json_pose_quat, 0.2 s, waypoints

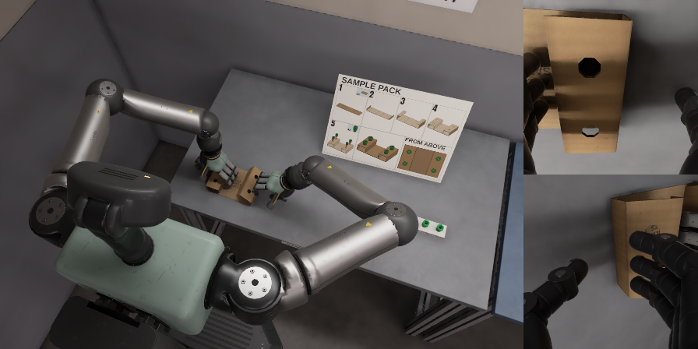R 474 -87 60, 2 52 -85, 5 85 52, 37, tips 0 -29 145, 23 24 146, 0 25 147, -23 25 147. L 498 115 24, 0 7 -100, 6 100 7, 115, tips 0 68 145, 23 -66 147, 0 -66 147, -23 -66 147. Base. Camera -99 -364 1348, 43 21 -88, 36 -93 -5
{"right": {"position": [0.474, -0.087, 0.060], "rotation": [0.003, 0.026, 0.962, 0.272], "gripper": 0.037, "thumb": [0.000, -0.029, 0.145], "index": [0.023, 0.024, 0.146], "middle": [0.000, 0.025, 0.147], "ring": [-0.023, 0.025, 0.147]}, "left": {"position": [0.498, 0.115, 0.024], "rotation": [0.001, 0.031, 0.999, 0.034], "gripper": 0.115, "thumb": [0.000, 0.068, 0.145], "index": [0.023, -0.066, 0.147], "middle": [0.000, -0.066, 0.147], "ring": [-0.023, -0.066, 0.147]}, "base": [0.000, 0.000, 0.000]}

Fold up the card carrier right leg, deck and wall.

{"right": {"position": [0.476, -0.060, 0.046], "rotation": [0.004, 0.025, 0.954, 0.298], "gripper": 0.024, "thumb": [0.000, -0.018, 0.142], "index": [0.023, 0.019, 0.145], "middle": [0.000, 0.019, 0.145], "ring": [-0.023, 0.019, 0.145]}, "left": {"position": [0.497, 0.116, 0.013], "rotation": [-0.001, 0.030, 0.998, 0.063], "gripper": 0.113, "thumb": [0.000, 0.067, 0.146], "index": [0.023, -0.067, 0.146], "middle": [0.000, -0.064, 0.148], "ring": [-0.023, -0.069, 0.147]}, "base": [0.000, 0.000, 0.001]}
